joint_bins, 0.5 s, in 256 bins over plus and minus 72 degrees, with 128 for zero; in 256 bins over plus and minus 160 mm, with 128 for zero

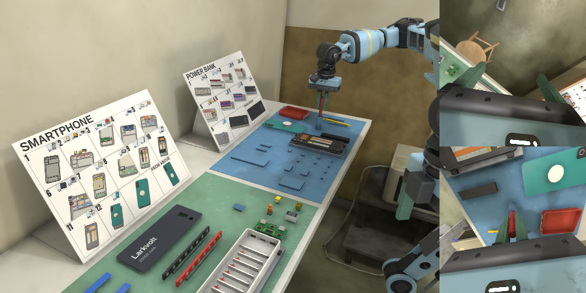R joints 111 90 -102 114 -95 79 -44, 363 -485 918, 0 0 -100, 93 -36 0, 11. L joints 124 93 -90 138 -81 99 -119, 290 389 1041, 0 0 -100, -25 97 0, 110. Torso joints 456. Base. Camera 530 855 1418, 16 -87 -46, -98 -17 0

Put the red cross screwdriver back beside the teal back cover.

127 128 128 128 128 127 128 9 128 128 128 128 128 128 128 255 128 128 128 128
